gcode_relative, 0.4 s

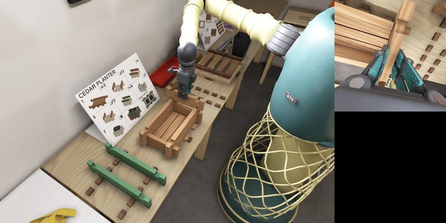R 522 -311 164, 0 0 -100, -81 -59 0, 18. Camera 915 410 854, -27 -65 -71, -92 38 0

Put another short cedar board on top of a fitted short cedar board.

G91 G1 X1.4 Y0.2 Z-10.1 A0.0 B0.0 C0.0 S0.0
